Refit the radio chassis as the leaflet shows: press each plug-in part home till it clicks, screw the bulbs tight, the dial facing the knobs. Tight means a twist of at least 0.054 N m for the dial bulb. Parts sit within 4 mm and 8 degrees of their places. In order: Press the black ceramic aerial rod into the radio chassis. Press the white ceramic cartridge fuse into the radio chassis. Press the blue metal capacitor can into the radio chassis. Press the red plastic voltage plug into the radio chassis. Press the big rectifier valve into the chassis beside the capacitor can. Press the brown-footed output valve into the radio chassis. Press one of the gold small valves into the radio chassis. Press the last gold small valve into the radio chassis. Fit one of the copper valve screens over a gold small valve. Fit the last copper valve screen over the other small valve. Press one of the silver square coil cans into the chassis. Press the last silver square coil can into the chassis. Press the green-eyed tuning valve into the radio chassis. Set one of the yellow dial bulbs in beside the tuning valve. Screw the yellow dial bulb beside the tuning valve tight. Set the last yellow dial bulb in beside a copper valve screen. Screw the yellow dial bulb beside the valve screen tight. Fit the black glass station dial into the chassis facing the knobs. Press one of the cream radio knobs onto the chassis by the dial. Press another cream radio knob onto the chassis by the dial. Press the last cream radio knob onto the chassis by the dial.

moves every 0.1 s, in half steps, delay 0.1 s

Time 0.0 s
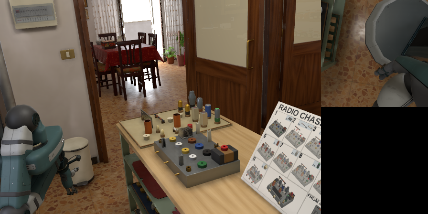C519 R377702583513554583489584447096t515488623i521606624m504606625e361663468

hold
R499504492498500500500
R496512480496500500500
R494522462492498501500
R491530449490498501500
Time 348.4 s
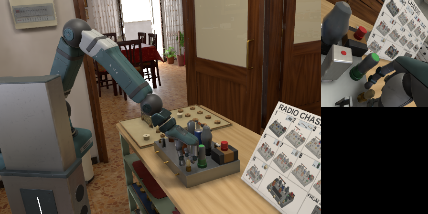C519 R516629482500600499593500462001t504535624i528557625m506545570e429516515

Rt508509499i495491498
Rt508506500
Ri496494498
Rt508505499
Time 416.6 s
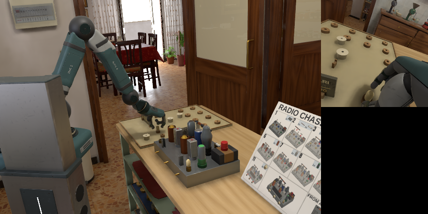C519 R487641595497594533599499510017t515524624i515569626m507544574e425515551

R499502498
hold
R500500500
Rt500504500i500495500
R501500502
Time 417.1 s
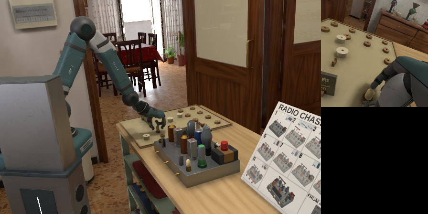C519 R487641595497594533599499510017t515524624i515569626m507544574e425515551

R503500501t500504500i500494500
Rt500503500i500494500
Rt500503500i500494500
Rt500503500i501494500
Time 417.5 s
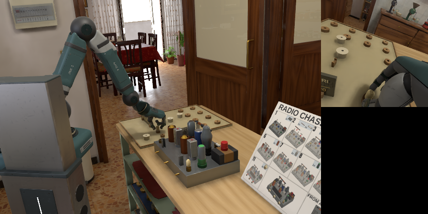C519 R488641595497594533599499510008t515529624i515562626m507544574e426515551

Rt500503500i501494500
Rt500504500
Rt500502499i500496498
Rt501506498i501492497m500500498
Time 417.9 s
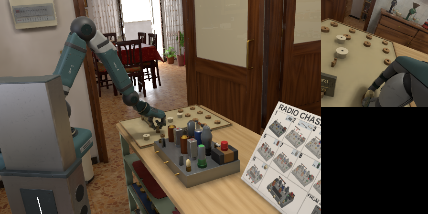C519 R488641595497594533599499510005t515531624i516558626m507544574e426515551

Rt501508497i502490496m500500497
Rt501509498m500500497
Rm500500497
Rm500500497
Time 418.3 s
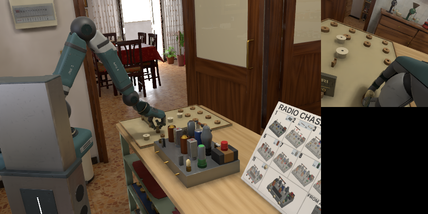C519 R488641595497594533599499510004t515531624i516556625m507544571e426515551

Rm500500497
Rm500500497
hold
Rm500500497
hold
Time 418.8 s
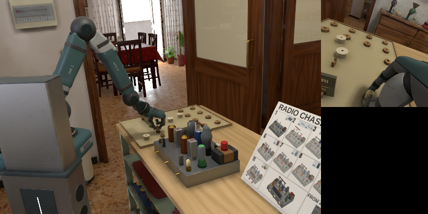C519 R488641595497594533599499510004t515531624i517556625m507544565e426515551

Rm500500497
R498494501
R498486501
R498482501
R500484500
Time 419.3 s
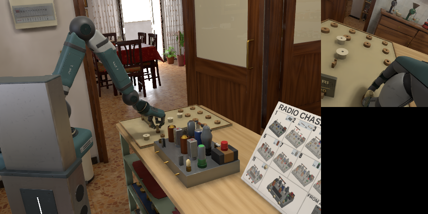C519 R487639595497594533599499510004t515531624i517556625m507544563e424514550

R501484502
R500484500
R498488501
hold
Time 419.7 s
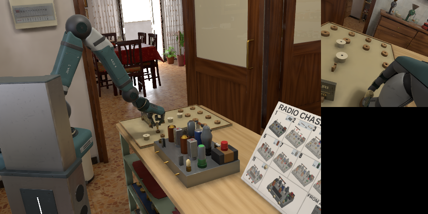C519 R487636595497594533599499510004t515531624i517556625m507544563e421512549

hold
hold
R500488500
R502474499
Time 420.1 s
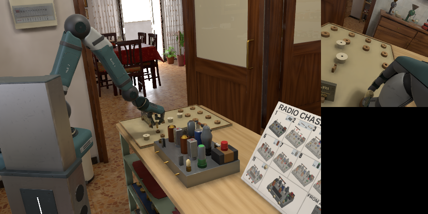C519 R487635595497594533599499510004t515531624i517556625m507544563e420512548

R502456499
R502442499t502509497i501492497m500501499
R501428496
R502420489500502500500
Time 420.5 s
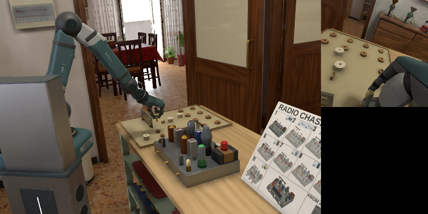C519 R488623595497594533599499510004t516531624i516557625m507545562e411508543

R504428469501508502500
R504442447501512502500
R505464430498516501500
R507482419498520501500
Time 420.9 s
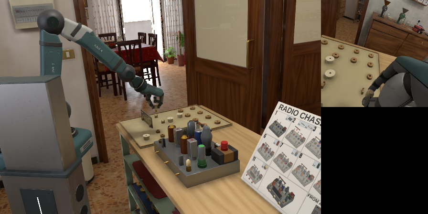C519 R488610585500594533600500502004t516532624i516557625m507545562e399505535

R509494412498522501500
R509500407498524501500
R508502406498524501500
R508502406498524501500
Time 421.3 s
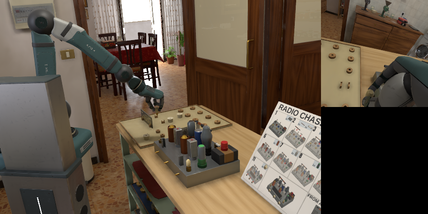C519 R490609566505594533599500485004t516532624i516557625m507545562e393505532

R508502404498524501500
R508504406498524501500
R506524417498522501500
R506550434498518501500
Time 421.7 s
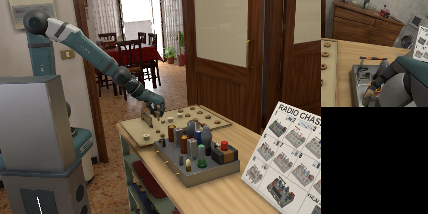C519 R491611548510594532595501468004t516532624i516557625m507545562e392505532

R505562460
R502560482
R500550494
R499536496
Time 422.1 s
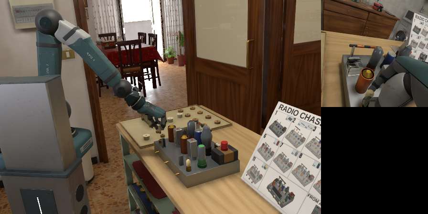C519 R492624544511595531593501464004t516532624i516557625m507545562e403506532

R499518498
Rt500508498
hold
hold
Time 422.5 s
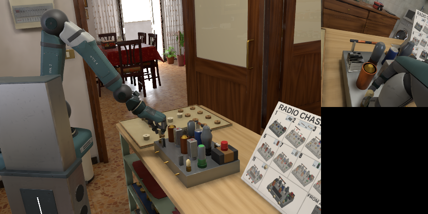C519 R492626543511595531593501464004t516532624i516557625m507545562e406506532

hold
R499502498502502499500
R501504496502504499500
R501504496
